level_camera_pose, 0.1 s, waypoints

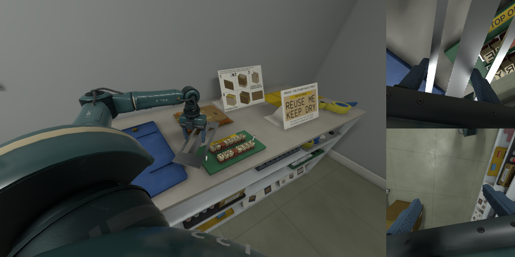R 429 220 -116, 0 100 0, -72 0 70, 110. L 8 412 453, 9 99 -9, 92 -12 -36, 75. Base. Head 44 38. Camera 1368, 0 61 79, 100 0 0
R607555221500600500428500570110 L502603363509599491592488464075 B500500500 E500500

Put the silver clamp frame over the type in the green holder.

L513603363510599489584486447062 E499500
